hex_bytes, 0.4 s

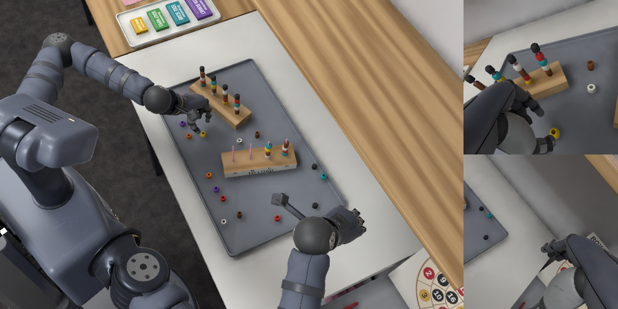R 207 1048 434, 0 100 0, 73 0 68, 96, tips 15 -12 123, 21 106 124, 4 106 125, -13 107 122, -28 104 102. L -93 1238 864, 16 98 -12, -59 0 -81, 18, tips 15 -24 125, 15 -71 126, 7 -43 74, -10 -40 66, -22 -39 60. Camera 1301, 0 85 52, 100 1 0

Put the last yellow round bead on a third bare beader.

8008008008008008000008008008008008008008008008008008008008008008007ED80684B800800800CFE800800800800800800800800800800800800800800800
